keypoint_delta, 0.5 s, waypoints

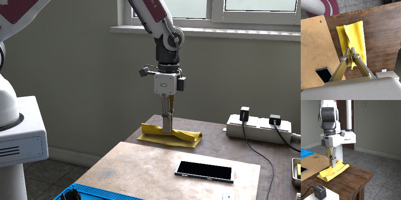R 55 393 949, 0 100 0, 34 0 94, 5. Camera 1189, 0 31 95, 100 0 0

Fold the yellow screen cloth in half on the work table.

R497508493490500470510500525
